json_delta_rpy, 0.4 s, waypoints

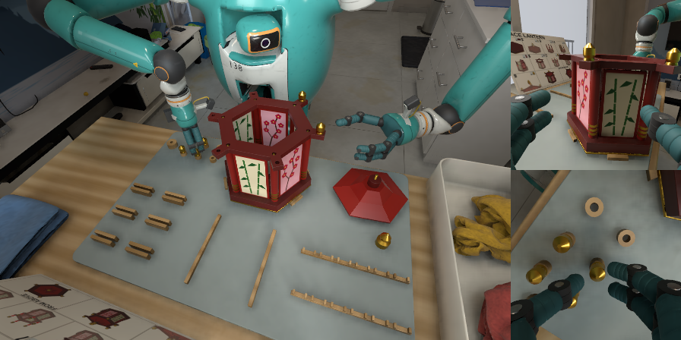R 340 -118 843, 0 0 -100, 70 71 0, 23, tips 0 -20 145, 12 19 147, -12 20 147. L 302 296 935, 50 -86 0, -86 -50 0, 89, tips 0 54 145, 12 -53 146, -12 -53 147. Base. Camera 796 265 1340, -62 -27 -74, -33 94 -7

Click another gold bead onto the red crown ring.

{"right": {"position": {"x": -0.3, "y": 0.5, "z": -17.2}, "thumb": {"thumb_x": 0.0, "thumb_y": 0.8, "thumb_z": 0.0}, "index": {"index_x": 0.0, "index_y": -0.5, "index_z": -0.6}, "middle": {"middle_x": 0.0, "middle_y": -0.2, "middle_z": -0.6}}, "left": {"position": {"x": 0.0, "y": 0.1, "z": -0.1}, "thumb": {"thumb_x": 0.0, "thumb_y": 0.3, "thumb_z": 0.0}, "index": {"index_x": 0.0, "index_y": -0.5, "index_z": -0.2}, "middle": {"middle_x": 0.0, "middle_y": -0.5, "middle_z": -0.2}}, "base": {"forward": 0.1, "left": 0.0, "turn_left": 0.0}}
